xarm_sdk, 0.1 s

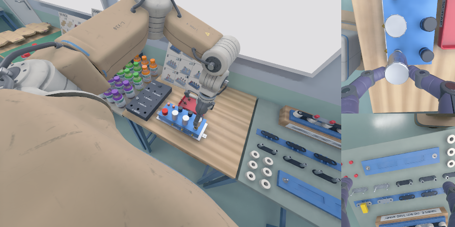R 452 -433 275, 0 0 -100, 0 100 0, 126, tips 0 -74 146, 0 74 147. L 371 163 105, 0 0 -100, 98 22 0, 25, tips 0 20 145, 0 -22 146. Base. Head 44 55. Camera 70 49 577, 41 40 -82, 70 -72 0
right.set_servo_cartesian([451.9, -433.0, 274.6, 179.9, -0.2, 180.0])
right.set_gripper_position(850)
right.move_thumb(0.0, -74.4, 146.1)
right.move_index(0.0, 73.6, 146.7)
left.set_servo_cartesian([370.8, 163.3, 104.8, -180.0, -0.1, 102.8])
left.set_gripper_position(171)
left.move_thumb(0.0, 19.7, 145.1)
left.move_index(0.0, -22.2, 145.8)
base.move(0.0, 0.0, 0.0)
head.move(44.1, 55.1)

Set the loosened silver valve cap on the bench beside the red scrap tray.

right.set_servo_cartesian([451.9, -433.3, 274.6, 180.0, -0.1, 180.0])
left.set_servo_cartesian([370.5, 163.4, 124.5, -179.9, -0.1, 102.8])
left.set_gripper_position(71)
left.move_thumb(0.0, -13.9, 124.9)
left.move_index(0.0, 27.6, 112.9)
